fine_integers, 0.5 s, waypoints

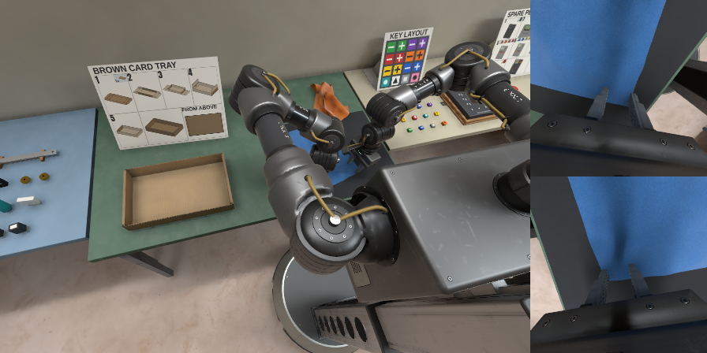R 392 -90 796, 0 0 -100, 96 27 0, 36. L 333 114 796, 0 0 -100, -97 -25 0, 36. Base. Camera -11 393 1606, 46 -15 -88, -22 -97 4
39241,-9044,79630,18981,24992,16,3596,33305,11411,79626,-24836,19234,-30,3630,0,0,0

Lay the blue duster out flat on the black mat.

34063,-8287,79516,21415,23046,-19,3598,32424,12940,79514,-22807,21623,63,3631,10,0,5
